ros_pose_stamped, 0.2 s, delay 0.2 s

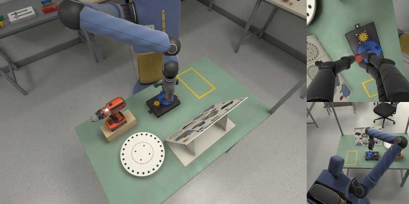R 706 -76 999, -5 0 -100, -99 10 5, 12, tips 0 -19 177, 15 16 179, -15 15 178. Base. Camera 1276 -276 1853, -54 11 -83, 24 97 -3
pose: {position: {x: 0.7059, y: -0.0761, z: 0.9988}, orientation: {x: 0.672, y: -0.740, z: -0.016, w: 0.021}}
gripper: {position: 0.0117}
thumb: {thumb_x: 0.0000, thumb_y: -0.0190, thumb_z: 0.1771}
index: {index_x: 0.0152, index_y: 0.0156, index_z: 0.1787}
middle: {middle_x: -0.0152, middle_y: 0.0148, middle_z: 0.1781}
base: {forward: 0.0000, left: 0.0000, turn_left: 0.000}

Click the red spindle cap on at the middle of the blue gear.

pose: {position: {x: 0.6573, y: -0.0693, z: 0.9796}, orientation: {x: 0.642, y: -0.766, z: -0.023, w: 0.020}}
gripper: {position: 0.0000}
thumb: {thumb_x: 0.0000, thumb_y: -0.0121, thumb_z: 0.1749}
index: {index_x: 0.0152, index_y: 0.0088, index_z: 0.1764}
middle: {middle_x: -0.0152, middle_y: 0.0114, middle_z: 0.1765}
base: {forward: 0.0000, left: 0.0001, turn_left: 0.000}
